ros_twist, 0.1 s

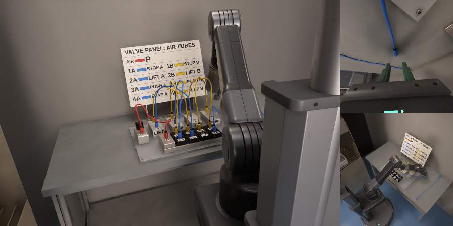R 764 -221 57, 45 -44 -77, 70 71 0, 31. Base. Camera -451 244 523, 92 -9 -38, -13 -99 -7

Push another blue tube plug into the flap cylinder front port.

twist: {linear: {x: -0.001, y: 0.001, z: -0.005}, angular: {x: 0.00, y: 0.00, z: 0.00}}
gripper: {position: 0.032}
cmd_vel: {linear: {x: 0.000, y: 0.000}, angular: {z: 0.00}}
